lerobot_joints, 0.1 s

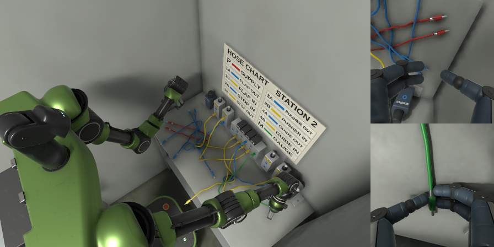R joints 8 44 28 -23 -104 -35, 615 -335 -1, 0 0 -100, 88 48 0, 7, tips 0 -13 128, 12 10 130, -12 11 130. L joints 14 17 101 -44 -112 -108, 515 400 168, 0 0 -100, -26 97 0, 24, tips 0 21 130, 12 -20 131, -12 -20 131. Torso joints 692. Base. Camera 212 -380 1277, 22 48 -85, 83 -54 -10
{"right_j1.pos": 7.6, "right_j2.pos": 43.7, "right_j3.pos": 27.7, "right_j4.pos": -23.2, "right_j5.pos": -103.9, "right_j6.pos": -35.2, "right_grip.pos": 5, "right_thumb_x.pos": 0.0, "right_thumb_y.pos": -12.8, "right_thumb_z.pos": 127.6, "right_index_x.pos": 11.5, "right_index_y.pos": 10.2, "right_index_z.pos": 130.0, "right_middle_x.pos": -11.5, "right_middle_y.pos": 11.3, "right_middle_z.pos": 130.2, "left_j1.pos": 13.8, "left_j2.pos": 16.6, "left_j3.pos": 101.4, "left_j4.pos": -43.6, "left_j5.pos": -111.8, "left_j6.pos": -108.0, "left_grip.pos": 19, "left_thumb_x.pos": 0.0, "left_thumb_y.pos": 20.9, "left_thumb_z.pos": 129.5, "left_index_x.pos": 11.5, "left_index_y.pos": -19.9, "left_index_z.pos": 130.6, "left_middle_x.pos": -11.5, "left_middle_y.pos": -19.8, "left_middle_z.pos": 130.8, "t1.pos": 691.6, "forward.pos": 0.0, "left.pos": 0.0, "turn_left.pos": 0.0}

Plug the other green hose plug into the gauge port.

{"right_j1.pos": 7.6, "right_j2.pos": 43.0, "right_j3.pos": 29.4, "right_j4.pos": -23.3, "right_j5.pos": -104.9, "right_j6.pos": -35.6, "right_grip.pos": 0, "right_thumb_x.pos": 0.0, "right_thumb_y.pos": -7.6, "right_thumb_z.pos": 125.3, "right_index_x.pos": 11.5, "right_index_y.pos": 6.8, "right_index_z.pos": 128.3, "right_middle_x.pos": -11.5, "right_middle_y.pos": 6.9, "right_middle_z.pos": 128.4, "left_j1.pos": 13.8, "left_j2.pos": 16.6, "left_j3.pos": 101.5, "left_j4.pos": -43.7, "left_j5.pos": -111.8, "left_j6.pos": -108.0, "left_grip.pos": 19, "left_thumb_x.pos": 0.0, "left_thumb_y.pos": 20.9, "left_thumb_z.pos": 129.4, "left_index_x.pos": 11.5, "left_index_y.pos": -19.5, "left_index_z.pos": 130.5, "left_middle_x.pos": -11.5, "left_middle_y.pos": -19.7, "left_middle_z.pos": 130.7, "t1.pos": 691.5, "forward.pos": 0.0, "left.pos": 0.0, "turn_left.pos": 0.0}
